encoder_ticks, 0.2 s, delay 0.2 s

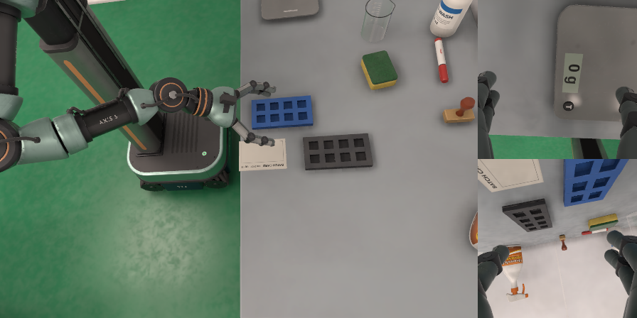R joints -34 64 125 4 -32 -22, 480 -373 966, 82 6 -56, 2 99 14, 108, tips 0 -63 145, 12 62 147, -12 62 147. L joints 27 0 86 0 -113 90, 545 236 916, 0 0 -100, 0 -100 0, 126, tips 0 75 145, 12 -74 147, -12 -74 147. Torso joints 780. Camera 522 -800 1682, -14 41 -90, 99 0 -15
1664,2779,3468,2092,1686,1800,108,0,-63,145,12,62,147,-12,62,147,2352,2047,3029,2046,763,3072,126,0,75,145,12,-74,147,-12,-74,147,780

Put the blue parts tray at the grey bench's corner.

1775,2564,3497,2219,1494,1498,109,0,-64,146,12,62,147,-12,62,147,2352,2047,3028,2046,764,3072,126,0,75,145,12,-74,147,-12,-74,147,780
